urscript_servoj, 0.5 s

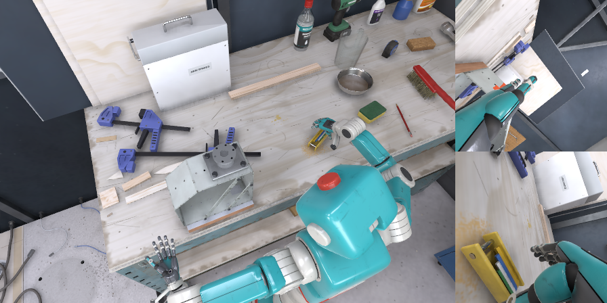R joints 40 50 -25 89 54 -61 -16, 433 -256 1123, 24 -17 -96, 87 47 14, 63, tips 10 -8 81, 14 69 82, 3 70 83, -8 70 80, -19 69 68. L joints 3 106 -81 103 -81 -107 18, 199 435 1232, 43 21 88, -90 12 41, 32, tips 46 -58 57, 23 -96 62, 4 -103 65, -15 -98 62, -33 -81 54. Torso joints 546. Camera -54 274 2014, 52 -16 -84, -37 -93 -6
servoj([0.7066, 0.8764, -0.4420, 1.5581, 0.9500, -1.0631, -0.2753]) # right
rq_move(0) # right
set_thumb([0.010, -0.008, 0.081]) # right
set_index([0.014, 0.069, 0.082]) # right
set_middle([0.003, 0.070, 0.083]) # right
set_ring([-0.008, 0.070, 0.080]) # right
set_little([-0.019, 0.069, 0.068]) # right
servoj([0.0476, 1.8575, -1.4199, 1.7987, -1.4060, -1.8683, 0.3114]) # left
rq_move(127) # left
set_thumb([0.046, -0.058, 0.057]) # left
set_index([0.023, -0.096, 0.062]) # left
set_middle([0.004, -0.103, 0.065]) # left
set_ring([-0.015, -0.098, 0.062]) # left
set_little([-0.033, -0.081, 0.054]) # left
set_torso([0.546])

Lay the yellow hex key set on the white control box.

servoj([0.6384, 0.8544, -0.4513, 1.5207, 0.9154, -0.9745, -0.2856]) # right
rq_move(166) # right
set_thumb([0.011, 0.017, 0.082]) # right
set_index([0.013, 0.056, 0.084]) # right
set_middle([0.003, 0.061, 0.083]) # right
set_ring([-0.008, 0.065, 0.080]) # right
set_little([-0.019, 0.065, 0.070]) # right
rq_move(125) # left
set_thumb([0.046, -0.057, 0.057]) # left
set_index([0.023, -0.096, 0.061]) # left
set_middle([0.004, -0.104, 0.064]) # left
set_little([-0.034, -0.082, 0.053]) # left
